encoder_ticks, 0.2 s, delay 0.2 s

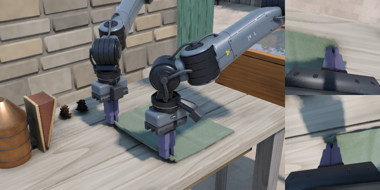R joints 3 1 -28 74 -9 -76 -47, 385 -66 22, 0 0 -100, -100 10 0, 5. L joints 5 9 -18 74 -36 -73 -43, 407 172 22, 0 0 -100, 100 -10 0, 5. Torso joints 701. Base. Camera 965 680 520, -63 -66 -41, -71 70 -3
2086,2054,1728,2885,1942,1181,1509,5,2108,2154,1844,2886,1638,1223,1554,5,701,0,0,2048

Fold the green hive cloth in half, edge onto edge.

2001,2084,1711,3072,1939,1082,1534,0,1995,2119,1945,3078,1540,1108,1575,0,701,0,0,2048
